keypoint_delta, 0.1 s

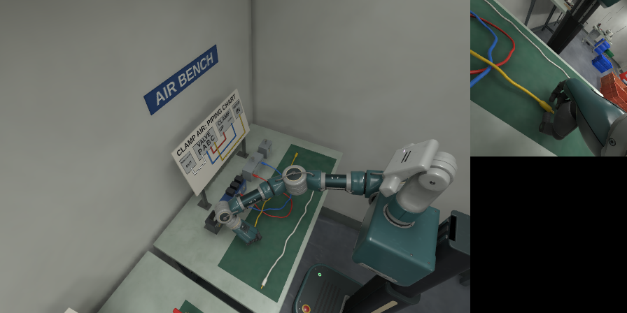R -4 1075 472, 1 100 3, 90 0 -43, 14, tips 18 27 106, 17 67 108, 6 44 68, -10 40 59, -22 40 54. Base. Camera 1081, -5 74 67, 100 7 0

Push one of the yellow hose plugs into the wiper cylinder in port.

R500482501497501502505501498t500500500i500500500m500500505r500500503l501499504 B500500500
